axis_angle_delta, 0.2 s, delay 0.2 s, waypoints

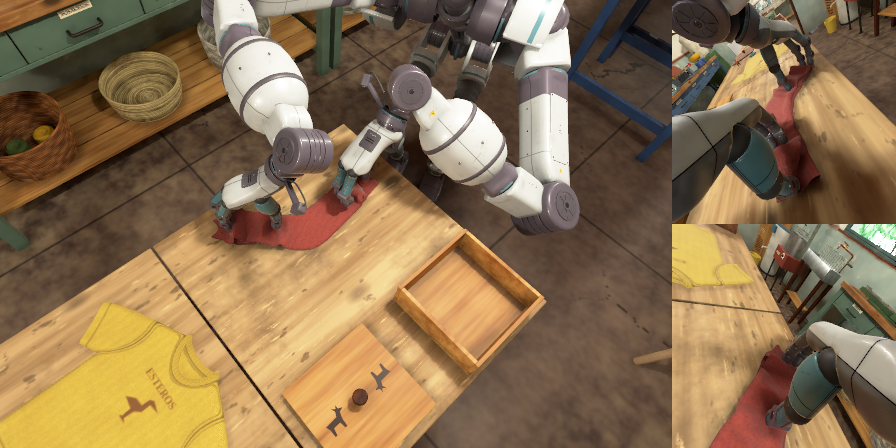R 900 -185 23, 0 -1 -100, 41 -91 1, 86, tips 21 6 154, 30 110 155, 6 116 154. L 703 -27 23, 2 -1 -100, -98 21 -2, 59, tips 21 -18 154, 30 -98 155, 6 -98 154. Camera 1263 168 855, -46 -19 -87, -45 89 4

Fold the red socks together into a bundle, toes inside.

right position: 0.1 0.0 -0.1; rotation: -0.76 -0.22 -0.60 0.4; gripper: 8.5; thumb: 0.1 -0.1 -0.1; index: 0.0 0.0 -0.1; middle: 0.0 -0.3 0.0
left position: 0.0 -0.1 0.3; gripper: 6.0; thumb: 0.1 0.0 -0.1; index: 0.0 0.0 0.0; middle: 0.0 0.0 0.0
